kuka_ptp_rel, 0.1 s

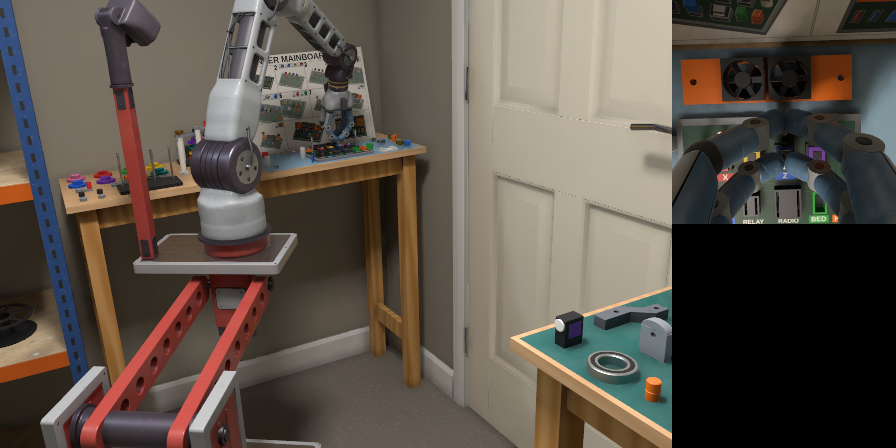R joints 23 21 104 18 48 22, 856 -165 903, 23 15 -96, 56 -83 1, 0, tips 18 -6 147, 18 7 147, -18 8 146, -18 -8 146. Torso joints 262. Base. Camera -1076 -506 1272, 93 17 -32, 16 -98 -6

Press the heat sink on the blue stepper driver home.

PTP_REL {A1 0.10, A2 -0.40, A3 -0.42, A4 -0.20, A5 0.79, A6 0.21}
